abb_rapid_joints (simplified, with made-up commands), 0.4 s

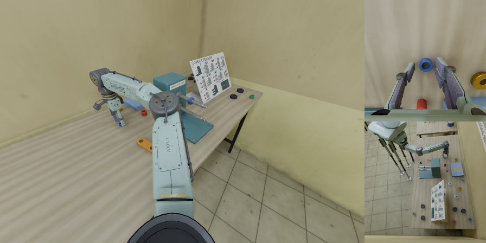R joints 11 105 -94 61 105 -94 105, 832 222 35, 0 0 -100, 82 57 0, 48. Torso joints 587. Base. Head -12 40. Camera 239 -17 476, 75 -15 -64, -20 -98 0
MoveAbsJ [10.8,104.9,-93.8,60.5,104.9,-94.0,105.0], v10, fine, tool0;
g_MoveTo 48.3;
Set_torso [587.0];
Set_base [0.0,0.0,0.0];
Set_head [-11.5,40.1];

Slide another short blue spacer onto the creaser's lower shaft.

MoveAbsJ [10.0,104.4,-94.2,59.6,104.4,-94.0,104.7], v20, fine, tool0;
g_MoveTo 44.3;
Set_base [0.0,-0.2,0.0];
